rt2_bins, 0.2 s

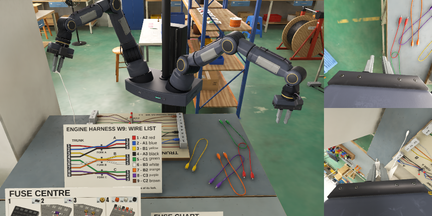R 609 -255 409, 52 0 -86, -80 37 -48, 11. L 231 759 232, 0 0 -100, 37 -93 0, 23. Base. Camera 1320 749 878, -74 -43 -52, -50 87 0

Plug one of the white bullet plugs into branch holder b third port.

0 133 122 143 127 122 115 254 128 128 128 128 128 128 201 128 128 128
